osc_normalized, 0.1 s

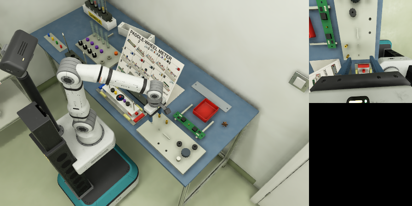R 317 -284 136, 0 0 -100, -100 -4 0, 56. Base. Camera -207 -819 1356, 39 40 -83, 72 -69 0

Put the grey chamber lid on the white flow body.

[0.008, -0.145, -0.037, 0.005, -0.002, 0.004, -0.02, 0.000, 0.000, 0.000]
